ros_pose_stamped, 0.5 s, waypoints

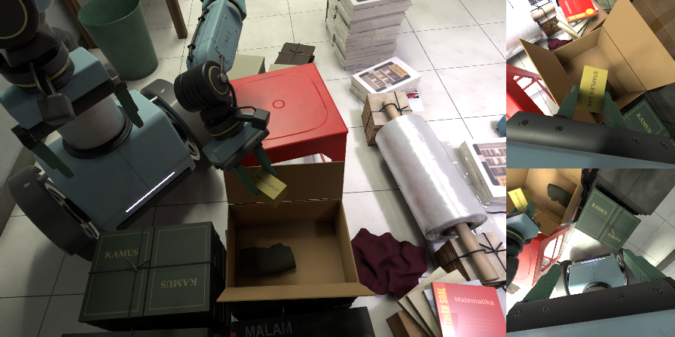R 381 -41 652, 0 0 -100, 0 -100 0, 110. L 517 136 471, 53 1 -85, 3 -100 0, 39. Camera 767 -70 979, -46 35 -82, 72 69 -11
right_pose: {position: {x: 0.3806, y: -0.0414, z: 0.6522}, orientation: {x: 1.000, y: 0.000, z: 0.000, w: 0.000}}
right_gripper: {position: 0.1100}
left_pose: {position: {x: 0.5166, y: 0.1356, z: 0.4710}, orientation: {x: -0.962, y: -0.012, z: -0.273, w: 0.003}}
left_gripper: {position: 0.0392}

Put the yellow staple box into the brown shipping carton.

right_pose: {position: {x: 0.3805, y: -0.0412, z: 0.6523}, orientation: {x: 1.000, y: 0.000, z: 0.000, w: 0.000}}
left_pose: {position: {x: 0.5443, y: 0.1044, z: 0.3783}, orientation: {x: -0.961, y: -0.013, z: -0.275, w: 0.002}}
left_gripper: {position: 0.0000}
